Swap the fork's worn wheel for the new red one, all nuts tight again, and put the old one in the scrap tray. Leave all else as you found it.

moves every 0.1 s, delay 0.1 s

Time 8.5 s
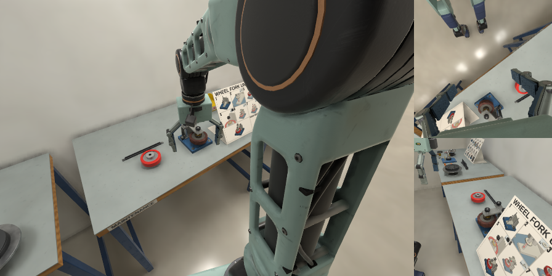C541 R490603358500600500403500477138e518504280

hold
R500497500
R500490500e500491500
R500482500e500482500
R500478500e500478500
R500479500e500479500
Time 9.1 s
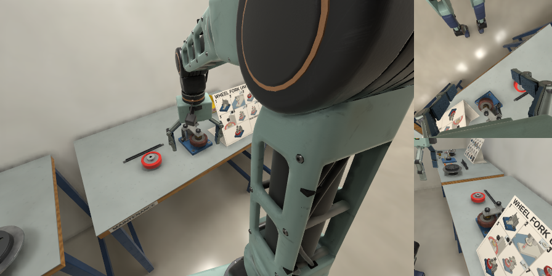C541 R490603358500600500403500477138e518505280

R500483500e499480501
R500491500e499488501
hold
hold
R500500500
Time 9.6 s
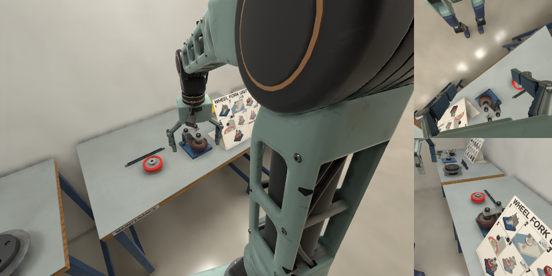C541 R490604358500600500403500477138e518504280

hold
R499500500500501500460
R494502497500507500460
R487505493500516500460
R482508490500530500460
R480510489500543500460
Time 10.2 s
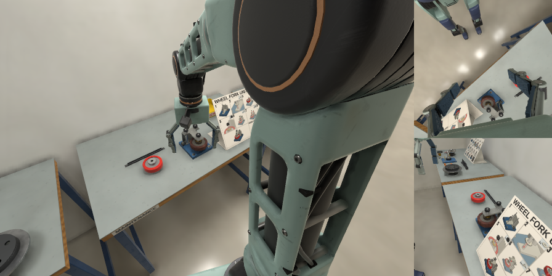C541 R488604357500600500401500489120e517504280

R480512489500551500460
R479513489500554500460
R480513490500553501464
R481513490500553501500
R482514490500553500500
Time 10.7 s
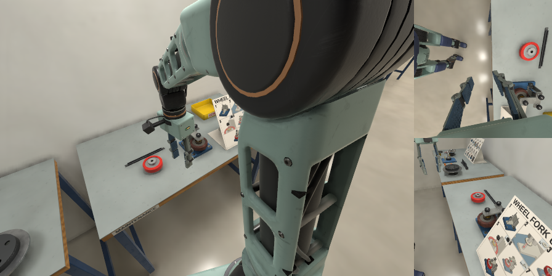C541 R477611351500600500431500573048e514504280

R482515490500554500500
R482516491501554500500
R483516490501554501500
R483516491500552501500
R484517492500551501500
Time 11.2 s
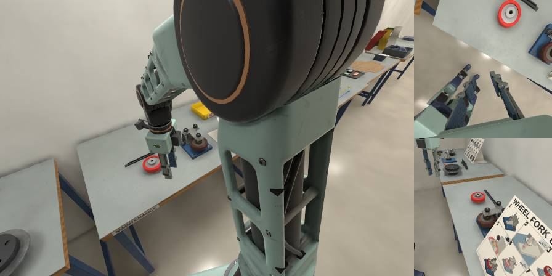C541 R467620345500600500526499597041e508505282

R487515494500539500500
R491512495500524500500e485503497
R494509496500515500500e478504490
R496505498500509500500e483503490
Re493502495
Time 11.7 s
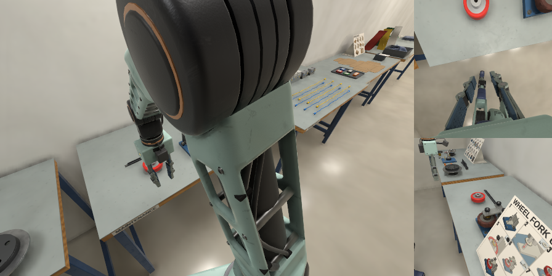C541 R460627342500600500578500563042e499508281

hold
hold
hold
B501499501
B503496502
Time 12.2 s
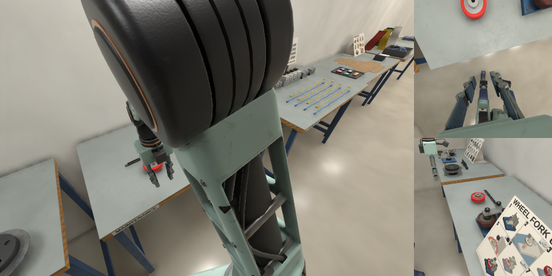C541 R460627342500600500580500560042e497508280

B506493504
B509489506
B512486508
B514483510
B516481512
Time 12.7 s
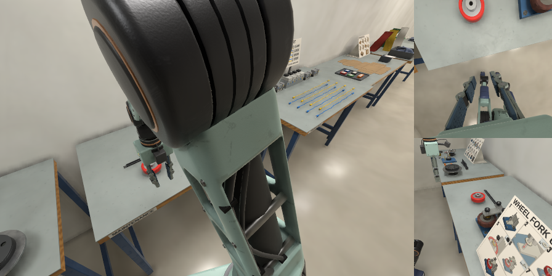C541 R460627342500600500580500560042e497508279

B518478513
B521475515
B523473516
B525471517
B526469518
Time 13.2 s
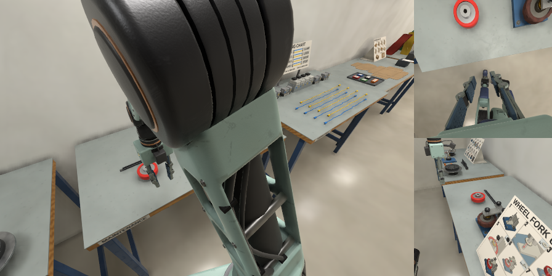C541 R460627342500600500580500560042e496508278

B529467520
B530465521
B531464522
B532463523
B532463523
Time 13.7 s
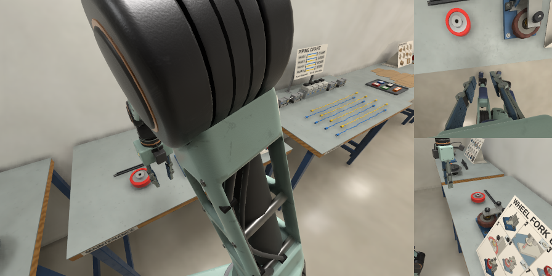C541 R460627342500600500580500560042e496508278

B532462523
B532462522
B533461523
B533462523
B533462523
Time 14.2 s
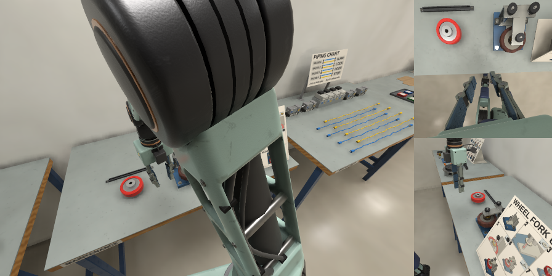C541 R460627342500600500580500560042e496508278

B532463522
B530465521
B529466520
B528467520
B527469519
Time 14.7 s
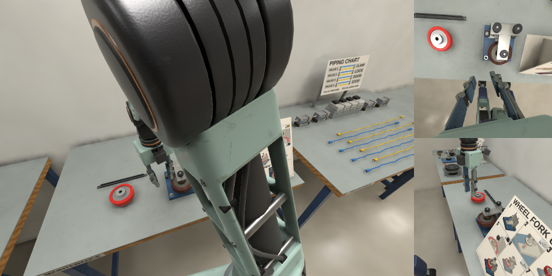C541 R460627342500600500580500560042e496508278

B524472517
B522473516
B520475515
B518479512
B516482511
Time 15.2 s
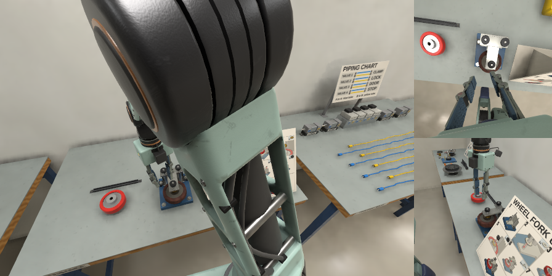C541 R460627342500600500580500560042e496508278

B513484509
B510487507
R500500499 B508490506
B506494504
B503497502
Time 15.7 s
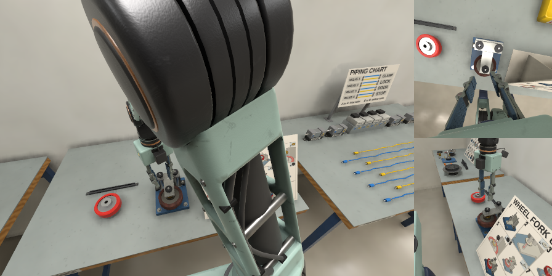C541 R460627342500600500580500560042e497508279

hold
hold
hold
hold
R501508501
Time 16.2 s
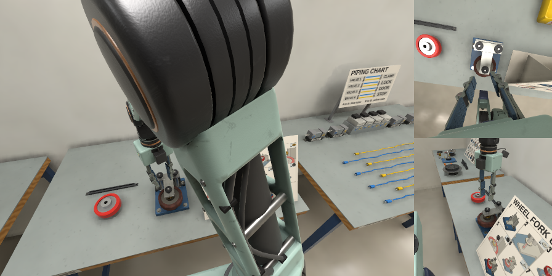C541 R460627342500600500580500560042e497508280

R503517502
R503525502
R503529502
R502528501
R501522501
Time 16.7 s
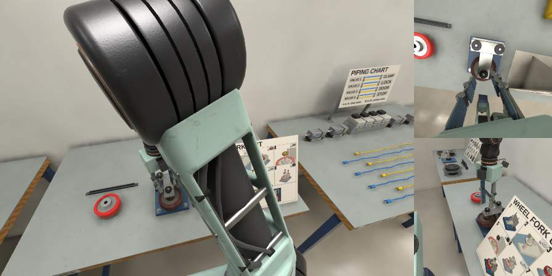C541 R461639343501600500580500560042e492511283

R500515500
R500509500
R500505500
R500502500
hold
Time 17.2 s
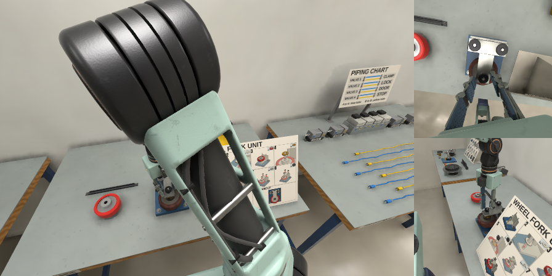C541 R461645343500600500580500560042e488514286

R500500500
hold
hold
hold
R500500501500500501474
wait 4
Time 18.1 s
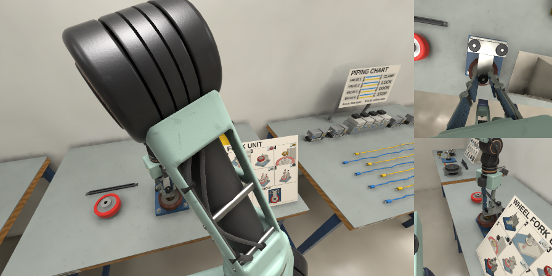C541 R462645343499600500580500560027e488514287

hold
hold
R499500500500497500500
R499500500500491500500
R499500500500471500500
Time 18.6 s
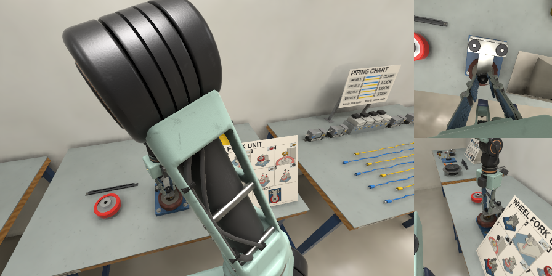C541 R462645343499600500579500561026e488514287

R499500500500452500500
R499500499500443500500
R500500499500441500500
R500500499500442500500
R500500499500443501500
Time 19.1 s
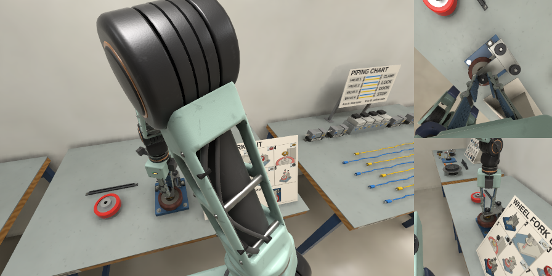C541 R462645343500600500508500600026e493513290

R499500499500443501500
R499500499500443500500
R499500499500444500500
R500500499500443501500
R500500499500442501500
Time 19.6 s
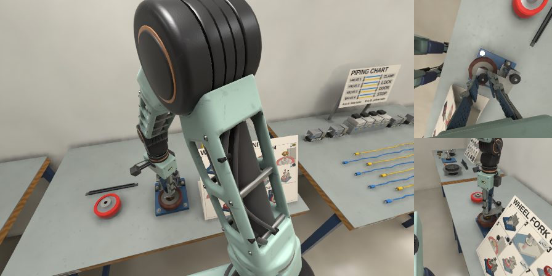C541 R462645343500600500416500554026e498512294

R500500499500443500500
R500500499500443500500
R500500499500443500500
R500500499500442500500
R500500499500443500500
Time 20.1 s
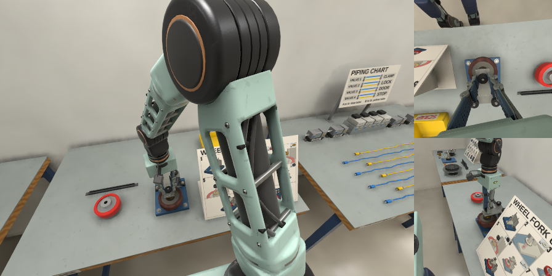C541 R462645343500600501414500450026e503512298

R500500499500443500500
R500500499500443500500
R500500499500443500500
R500500499500443500500
R500500499500442500500
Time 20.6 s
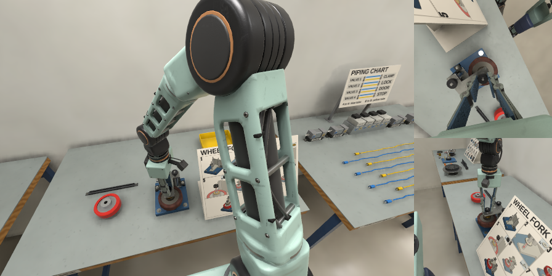C541 R461645343499600500503500400026e509513303

R500500499500442500500
R500500499500442500500
R500500499500443500500
R500500500500443500500
R500500500500443500500
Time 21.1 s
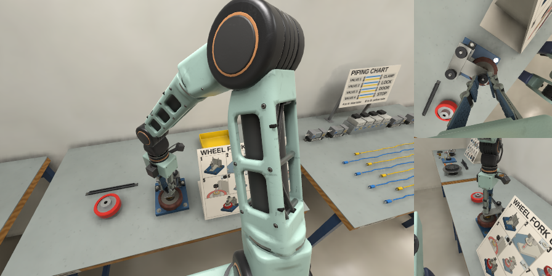C541 R461645343500600500590500457026e515515309

R500500500500442500500
R500500500500446500500
R499500500500467500500
hold
hold
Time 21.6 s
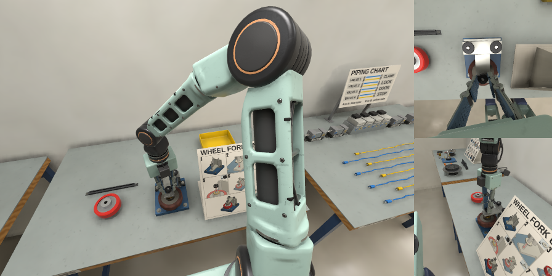C541 R461645343500600500588500548026e522518315

R499500500500500500500
hold
hold
R500500500500525500516
R500501500500550500500
